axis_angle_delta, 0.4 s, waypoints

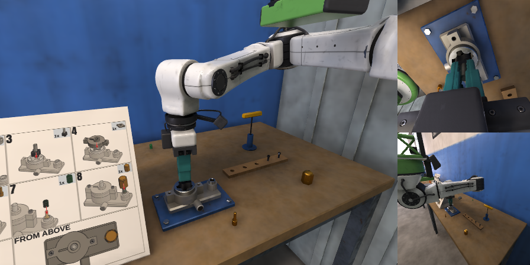R 614 295 96, 0 0 -100, 99 -12 0, 11. Base. Camera 218 384 364, 88 -29 -37, -31 -95 -2

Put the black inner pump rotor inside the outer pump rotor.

position: 0.0 -0.1 -0.5; rotation: 0.16 -0.30 0.94 0.7; gripper: 0.0
base: 0.0 0.0 0.0
